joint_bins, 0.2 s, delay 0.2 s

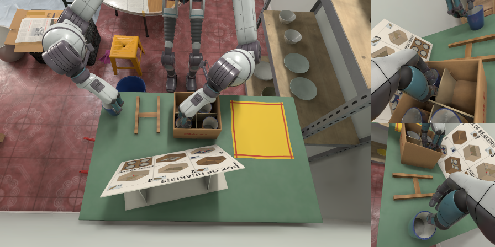R joints 68 44 -22 101 72 -89 -26, 730 -286 108, -5 -6 -100, 55 83 -8, 19, tips 21 38 153, 29 78 154, 6 78 154. L joints 69 18 -27 102 45 -86 -12, 777 36 86, 6 -2 -100, -64 76 -6, 0, tips 22 -50 152, 29 -70 154, 5 -70 154. Torso joints 387. Base. Camera 1120 0 835, -39 3 -92, -2 100 4

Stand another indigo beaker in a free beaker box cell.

125 128 127 127 126 131 127 16 128 129 128 128 126 128 128 125 128 128 128 128 128 128 128 128 5 128 129 128 128 127 128 128 127 128 128 128 128 128
